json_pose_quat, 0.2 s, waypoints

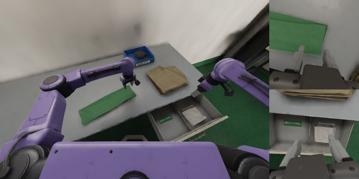R 414 -393 976, 9 0 -100, 61 -79 6, 70. L 508 49 907, 6 5 -100, 54 -84 -1, 48. Base. Head 0 57. Camera 119 0 1454, 54 0 -84, 0 -100 0
{"right": {"position": [0.414, -0.393, 0.976], "rotation": [0.017, 0.945, 0.324, 0.041], "gripper": 0.070}, "left": {"position": [0.508, 0.049, 0.907], "rotation": [0.013, -0.958, -0.283, -0.036], "gripper": 0.048}, "base": [0.000, 0.000, 0.000], "head": [0.000, 1.000]}

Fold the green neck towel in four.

{"right": {"position": [0.415, -0.393, 0.976], "rotation": [0.015, 0.944, 0.327, 0.038]}, "left": {"position": [0.507, 0.037, 0.876], "rotation": [0.046, -0.959, -0.281, 0.013]}, "base": [0.000, 0.000, -0.001]}
